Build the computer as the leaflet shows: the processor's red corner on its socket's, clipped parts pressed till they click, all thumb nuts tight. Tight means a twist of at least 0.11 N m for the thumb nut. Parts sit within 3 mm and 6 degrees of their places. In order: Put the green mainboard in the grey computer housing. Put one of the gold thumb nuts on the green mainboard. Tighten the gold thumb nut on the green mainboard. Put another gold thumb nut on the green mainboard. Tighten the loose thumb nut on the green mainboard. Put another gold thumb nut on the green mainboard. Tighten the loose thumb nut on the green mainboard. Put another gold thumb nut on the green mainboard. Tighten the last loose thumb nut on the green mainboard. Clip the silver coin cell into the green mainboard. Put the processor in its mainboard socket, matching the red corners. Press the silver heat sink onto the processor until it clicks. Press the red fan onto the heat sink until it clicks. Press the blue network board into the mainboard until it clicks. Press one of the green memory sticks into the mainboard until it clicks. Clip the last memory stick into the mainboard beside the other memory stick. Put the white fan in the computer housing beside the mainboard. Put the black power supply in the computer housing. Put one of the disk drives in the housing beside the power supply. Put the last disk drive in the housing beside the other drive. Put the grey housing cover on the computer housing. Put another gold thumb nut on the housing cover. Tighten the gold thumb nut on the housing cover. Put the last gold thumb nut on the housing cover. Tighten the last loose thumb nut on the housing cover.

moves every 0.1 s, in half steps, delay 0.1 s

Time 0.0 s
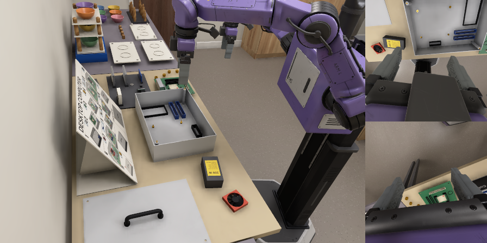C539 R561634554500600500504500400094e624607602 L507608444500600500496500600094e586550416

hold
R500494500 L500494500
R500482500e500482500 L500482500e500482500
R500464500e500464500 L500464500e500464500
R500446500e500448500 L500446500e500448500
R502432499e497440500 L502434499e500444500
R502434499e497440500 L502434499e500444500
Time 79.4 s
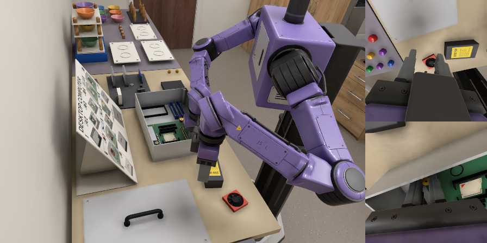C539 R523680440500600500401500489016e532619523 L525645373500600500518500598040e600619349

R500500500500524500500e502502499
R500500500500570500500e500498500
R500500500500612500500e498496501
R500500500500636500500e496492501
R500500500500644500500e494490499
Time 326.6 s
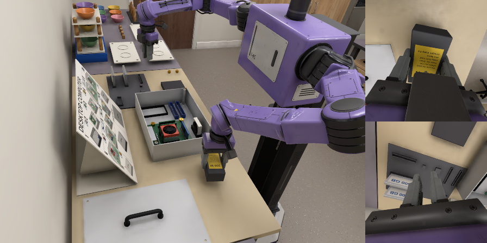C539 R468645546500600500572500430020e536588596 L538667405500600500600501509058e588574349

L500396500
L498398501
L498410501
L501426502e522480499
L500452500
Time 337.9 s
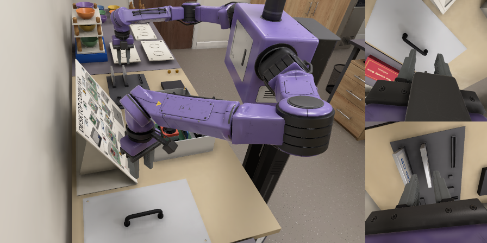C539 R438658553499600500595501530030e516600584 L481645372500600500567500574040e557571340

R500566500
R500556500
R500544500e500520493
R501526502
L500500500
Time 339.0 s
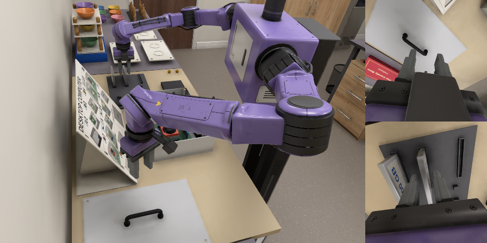C539 R438671553499600500595501530009e516604582 L481645372500600500567500574040e557571340

hold
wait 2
R500476500
R500456500
R500438500
R501438502
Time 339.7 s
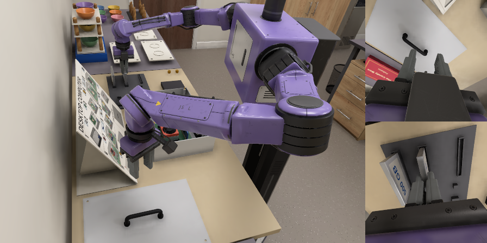C539 R438667553499600500595501530009e516602583 L481645372500600500567500574040e557571340

R503456500
hold
hold
hold
hold
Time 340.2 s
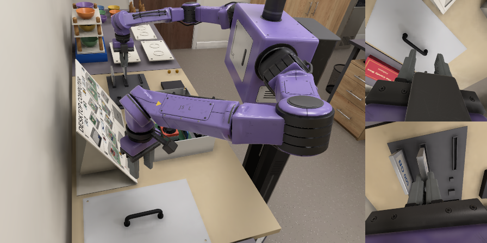C539 R438660553500600500595500530009e516599584 L481645372500600500567500574040e557571340

R505476496e501500502
R512454489 Le503506498
R532430472
R555422450
R579428428
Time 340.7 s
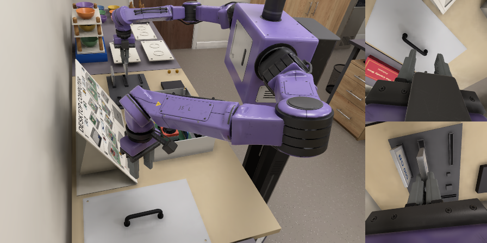C539 R442652549499600500595501530009e518597586 L481645372500600500567500574040e557571340

R595444414
R604464405
R609478401e513492511
R610488400
R612494399500498497500
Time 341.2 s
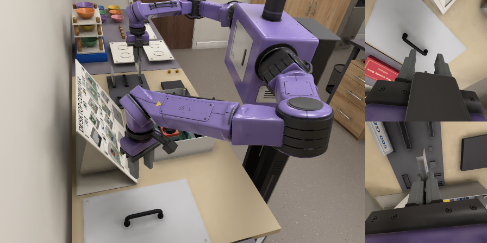C539 R462644531499600500595501530009e522593590 L481645372500600500567500574040e557572340

R612496399
R612500399e481504484
R612500399
R609500401
R597500410
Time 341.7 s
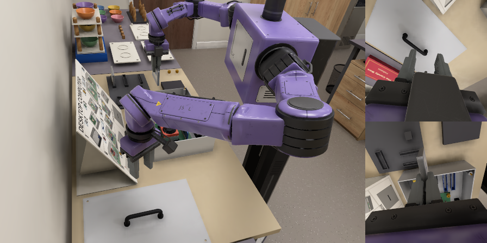C539 R484643511499600501595501531009e518593587 L481645372500600500567500574040e557571340

R586500421
R576504430499498498500e462510461
R567512439
R554532451
R537554466
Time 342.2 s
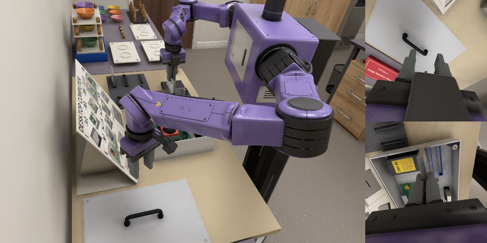C539 R499645497499600501595500532009e511595579 L481645372500600500567500574040e557571340

R521572482
R511580492e508548494
R503576498e513546501
R501566502e513538501
R501542502e510526500
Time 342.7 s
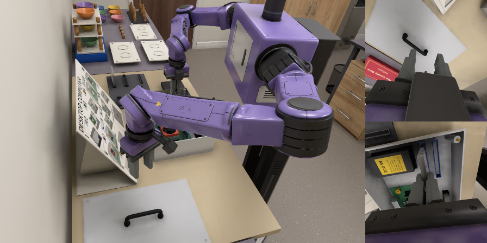C539 R502660494500600500595500532009e511603577 L481645372500600500567500574040e557572340

Re506512501
R500506500
hold
hold
hold
R498510501
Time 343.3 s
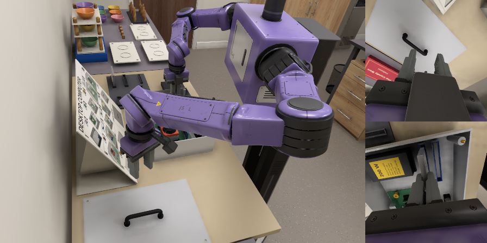C539 R502663494500600500595500532009e512605578 L481645372500600500567500574040e557572340

R497520502
R497522502
hold
hold
hold
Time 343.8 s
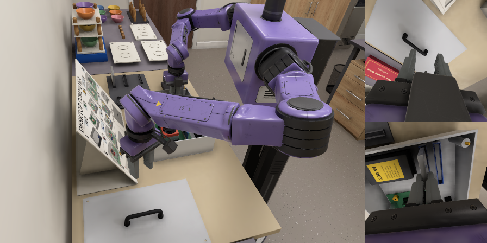C539 R502666495500600500595500532009e513606578 L481645372500600500567500574040e557572340

hold
R500510500
R502522499
R500532500
R500534500
R500524500
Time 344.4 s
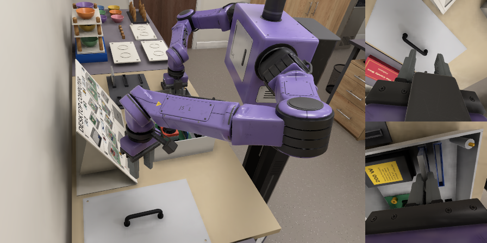C539 R502670494500600500595500532009e513608577 L481645372500600500567500574040e557572340

hold
hold
hold
R500496500e503506500
R500478500
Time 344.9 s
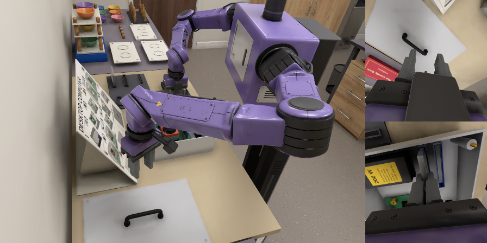C539 R502670494500600500595500532009e513608577 L482645372500600500567500574040e557571340

R500460500
R500448500
R500460500
hold
hold
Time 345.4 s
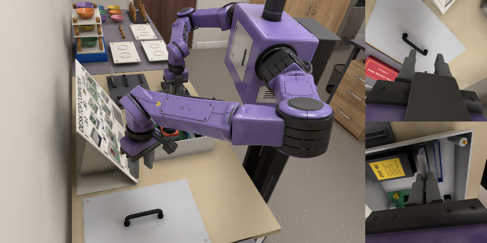C539 R502663494499600500595500532009e512605578 L481645372500600500567500574040e557572340

hold
hold
hold
R503510500500498500500
R503520500
R503522500
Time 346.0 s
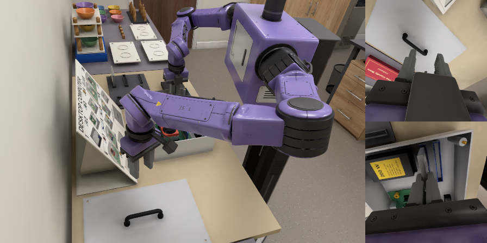C539 R502664494500600500595500533009e512605578 L481645372500600500567500574040e557572340

hold
hold
hold
hold
R500512500
R500522500e507518500
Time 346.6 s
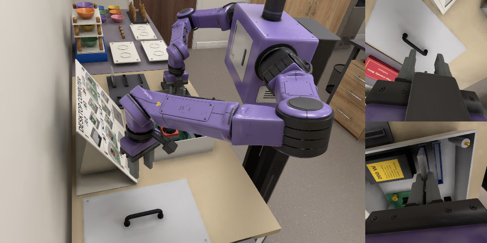C539 R502666495499600500594500533009e512606578 L481645372500600500567500574040e557572340

R500532500
R500532500
R501524502
hold
hold
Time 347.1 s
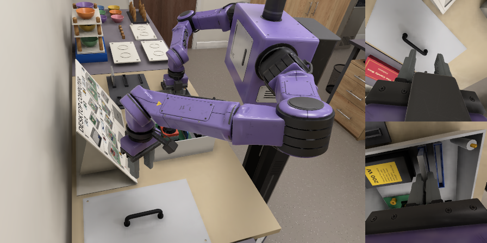C539 R502670495499600500594501533009e514609578 L482644372500600500567500574040e557571340

R500514500
hold
hold
R500496500
R500476500
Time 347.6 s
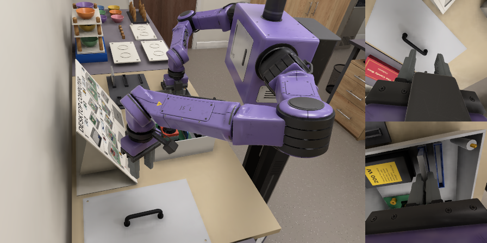C539 R502670495499600500594501533009e513609577 L482645372500600500567500574040e557572340

R500460500
R500448500
R503460500
Re498494501
hold
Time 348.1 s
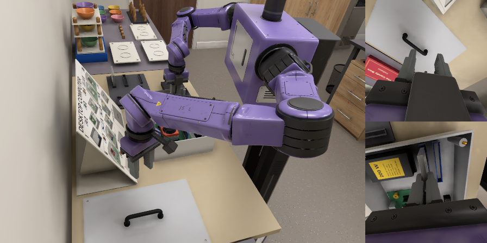C539 R502663494499600500594501533009e512604578 L482645372500600500567500574040e557572340

hold
hold
hold
R500510500
R499520498
R497522500
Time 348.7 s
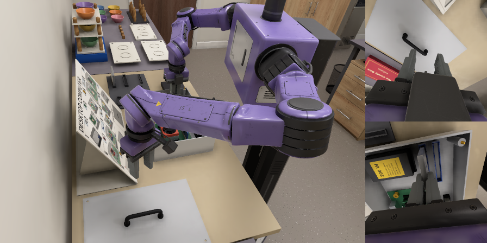C539 R502663494500600500594500533009e512606578 L481645372500600500567500574040e557572340

hold
hold
hold
hold
R499500498
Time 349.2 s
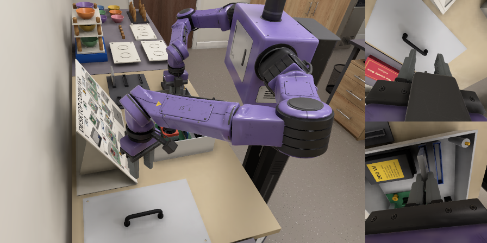C539 R502666494500600500595500533009e512606578 L481645372500600500567500574040e557572340

R499504498
R499512498
R500522500498498501500
R500530500
R500532500
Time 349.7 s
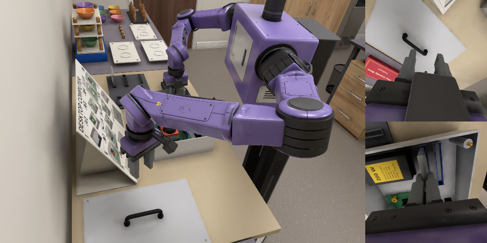C539 R502669495500600500594500533009e513608577 L481645372500600500567500574040e557572340

R499524498e506516498
Re504510499
hold
hold
hold
R499494498
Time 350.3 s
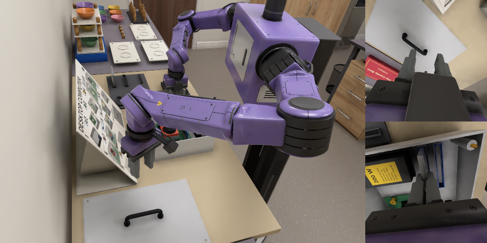C539 R502670494500600500594501533009e513609577 L482645372500600500567500574040e557571340

R499476498
R499458498
R500448500e494478502
R500460500
hold
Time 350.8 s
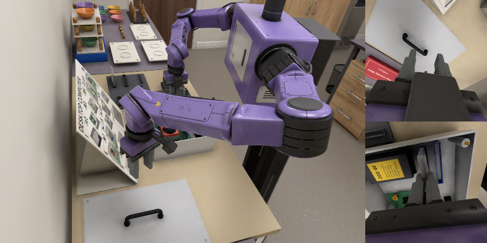C539 R502663494500600500594500533009e512605578 L481645372500600500567500574040e557572340

R500492500
hold
hold
hold
R501510502
R501520504502502499500
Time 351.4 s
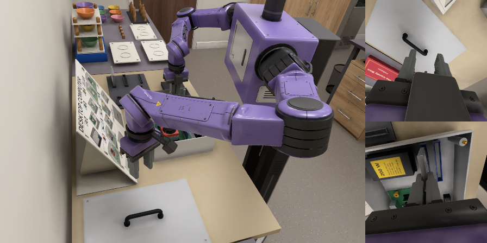C539 R502662494499600500594501533009e512605578 L481645372500600500567500574040e557571340

R501522504
hold
hold
hold
hold
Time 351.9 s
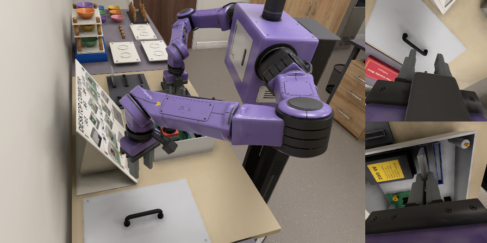C539 R502665495500600500595500533009e513606578 L481645372500600500567500574040e557571340

hold
R503504500
R503512500
R503522500
R501530502
R501532502
R501524502e507516500
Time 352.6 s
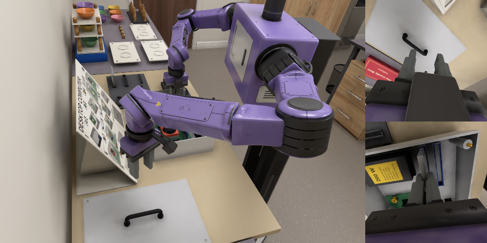C539 R502669495499600500595500532009e513608578 L481645372500600500567500574040e557571340

hold
hold
hold
hold
R502492499
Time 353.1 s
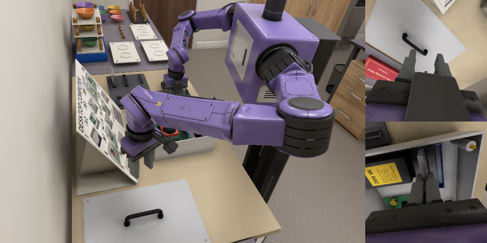C539 R502670495499600500595501532009e514609578 L482645372500600500567500574040e557571340

R500474500
R500456500
R500448500
R503462500
R502480499
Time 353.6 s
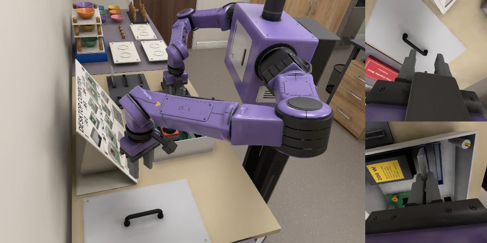C539 R502664495500600500595500533009e512605578 L481645372500600500567500574040e557571340

hold
hold
hold
hold
R500506500
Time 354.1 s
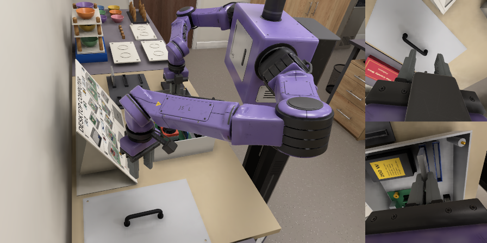C539 R502662495500600500595500533009e512604578 L481645372500600500567500574040e557571340

R500512500500502500500e506514501
R500514500
hold
hold
hold
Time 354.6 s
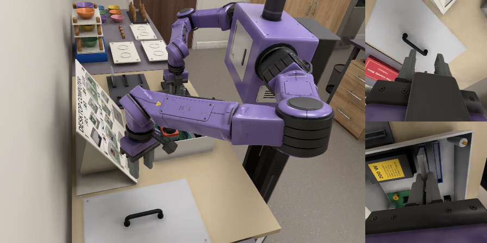C539 R502664495500600500595500532009e513606578 L481645372500600500567500574040e557571340

hold
R500500500
R500504500
R500512500
R502522499
R502530499
R500532500
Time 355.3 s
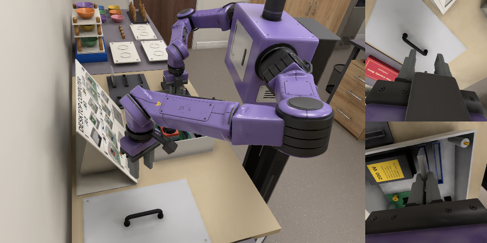C539 R502667495500600501595500532009e513607577 L481645372500600500567500574040e557571340

R500524500
R500512500498500501500
hold
hold
hold
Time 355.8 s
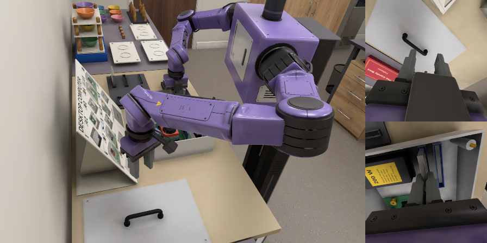C539 R502670495500600500595500532009e513608577 L481645372500600500567500574040e557571340

R500504500499500498515
R500504500500500500508
R500502500
R500498500500500500500
hold
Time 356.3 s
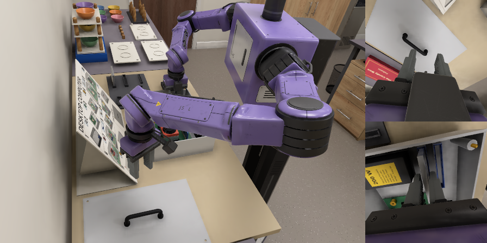C539 R502671495500600500595500532017e513609577 L481645372500600500567500574040e557571340

hold
hold
R500480500
R498456501e495484504
R492424506e491466509
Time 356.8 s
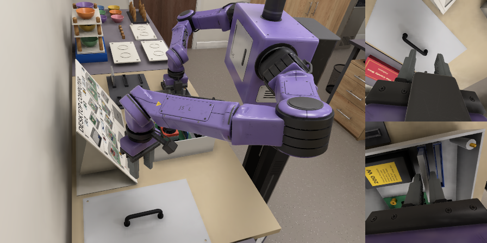C539 R502668495500600500595500532017e513607578 L481645372500600500567500574040e557571340

R479410515500500500513e494454512
R449424535e506454525
R421450555e519464533
R398478571e527480534
R389492578500502500500e527488530
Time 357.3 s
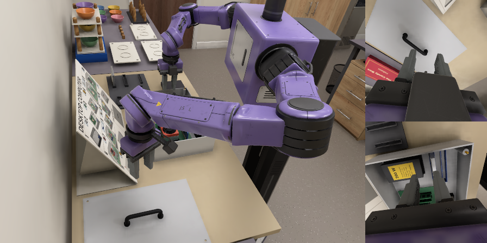C539 R491655502500600500595500532030e515600583 L481645372500600500567500574040e557572340

R385498581e521490522
R385500581e515496514
R388500581
R388500581
R385502581
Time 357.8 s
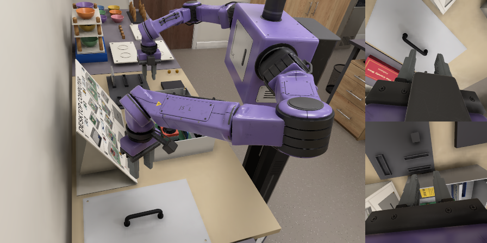C539 R468654518500600500595500531030e518598586 L481645372500600500567500574040e557571340

R385502581e486502488
R384502579501502502500e482506481
R387500579e473508473
R387502579e469506468
R387504579e463506460
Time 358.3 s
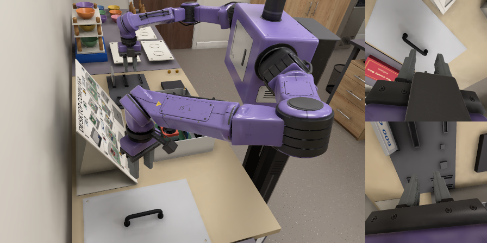C539 R445655534501600500595499530030e514599582 L481645372500600500567500574040e557572340

R390506577e458504452
R397508572e456502446
R416510558e460502448
R439512542
R465510523
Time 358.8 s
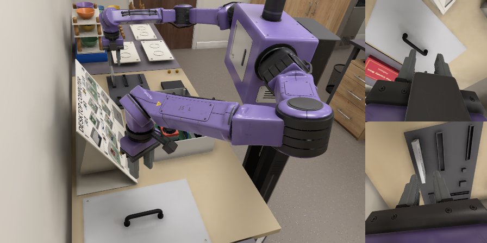C539 R425656548501600499595499530030e506600571 L481645372500600500567500574040e557572340

R483506510
hold
hold
hold
hold
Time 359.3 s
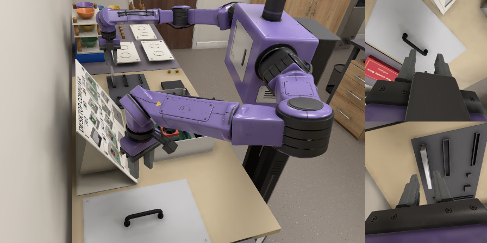C539 R423657549500600500595500530030e505600570 L481645372500600500567500574040e557572340

hold
R503526498
R505548496
R505566496
R502564499
R500554500
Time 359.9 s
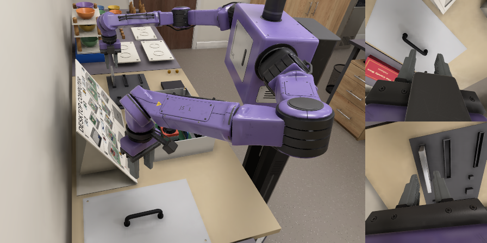C539 R424664549500600500595500530030e505602569 L481645372500600500567500574040e557572340

R500542500
R500524500
hold
hold
hold
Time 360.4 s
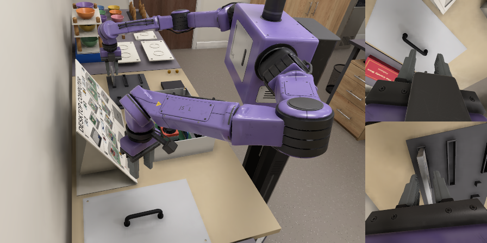C539 R424671549500600500595500530030e505604568 L481645372500600500567500574040e557572340

hold
R500500500500502500470
Re500508497
hold
hold
hold
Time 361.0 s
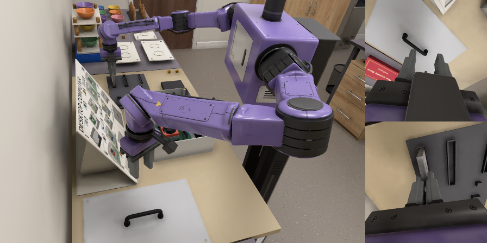C539 R424671549500600500596500530009e505605568 L481645372500600500567500574040e557572340

hold
R500484500
R500464500
R500440500
R501428502
R502430499
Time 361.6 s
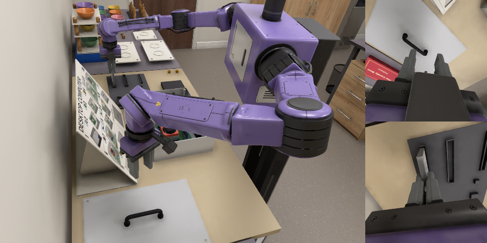C539 R424665549500600500596500529009e505602569 L481645372500600500567500574040e557572340

R500442500
R500462500
hold
hold
hold
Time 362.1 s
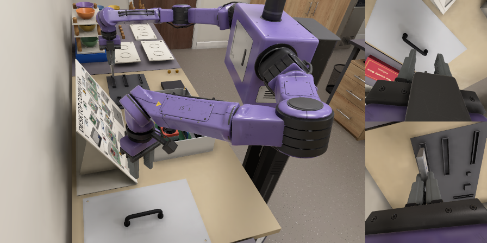C539 R424656549500600500596500529009e505599571 L481645372500600500567500574040e557572340

hold
B495500500
B483500501
B468500502
B458500503
